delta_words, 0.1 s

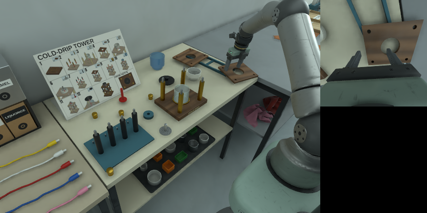R 405 626 1041, -7 99 8, 90 3 44, 77. Base. Camera 690, 0 66 75, 100 -1 0

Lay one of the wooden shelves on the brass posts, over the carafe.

R down 4
